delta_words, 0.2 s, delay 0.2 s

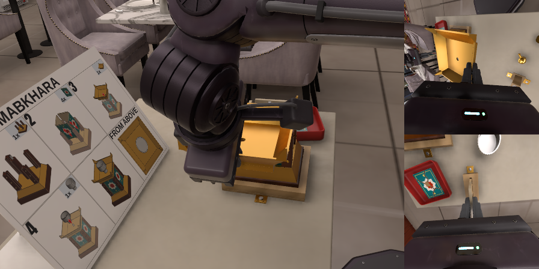R 47 402 933, 0 100 0, -96 0 29, 5. L 18 299 422, 18 79 59, -23 62 -75, 2. Camera 1296, -4 53 85, 100 8 0

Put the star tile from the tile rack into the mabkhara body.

R right 8 up 41 near 4 close 5 L up 1 tipaway 0 close 2
